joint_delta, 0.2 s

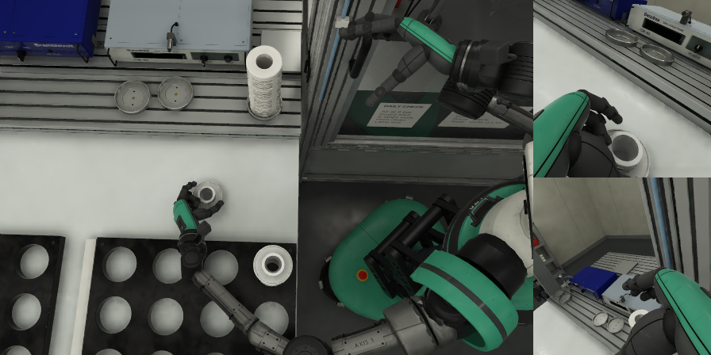R joints 98 -19 -24 92 13 -113 90, 446 121 1453, 41 73 -55, 90 -42 11, 96, tips 15 -12 123, 21 106 124, 4 106 125, -13 107 122, -28 104 102. L joints 66 71 -76 67 150 -39 -15, 589 408 941, 15 -77 -62, -98 -19 -1, 50, tips 15 -1 125, 15 -89 126, 6 -44 75, -10 -40 66, -21 -39 60. Torso joints 278. Camera 300 455 2061, 18 -17 -97, -68 -73 0

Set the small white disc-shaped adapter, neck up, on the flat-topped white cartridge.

R501500500499500500500500 L493499505501500504498494t500494500i500504500m500500500r500499500l500501500
